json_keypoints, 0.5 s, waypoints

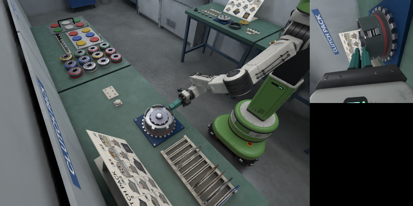R 832 -243 969, 98 -1 -18, -18 0 -98, 9. Base. Camera 1280 207 1721, -38 -54 -75, -82 58 1
{"arm": {"points": [714.4, -241.9, 990.8, 835.0, -243.4, 983.2, 829.8, -243.3, 955.1]}, "base": [0.0, 0.0, 0.000]}

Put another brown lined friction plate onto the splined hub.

{"arm": {"points": [705.0, -241.5, 996.8, 825.7, -242.9, 989.5, 820.4, -242.8, 960.7]}}
